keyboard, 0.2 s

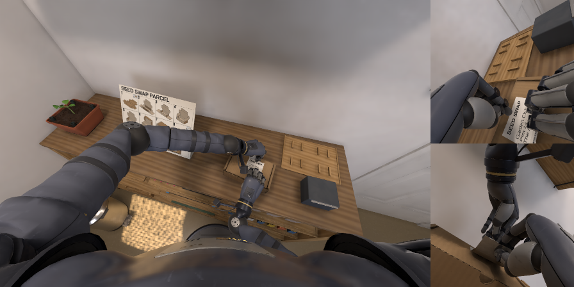R 166 636 275, 38 49 78, 22 -87 44, 0, tips 17 48 120, 22 56 125, 5 54 124, -12 51 122, -28 53 110. L 194 628 335, 22 97 7, -93 23 -27, 0, tips 13 -57 118, 21 -43 122, 4 -52 126, -13 -51 121, -28 -53 109. Base. Head 0 56. Camera 1548, 0 83 56, 100 0 0

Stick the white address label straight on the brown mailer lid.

L> f3 s1
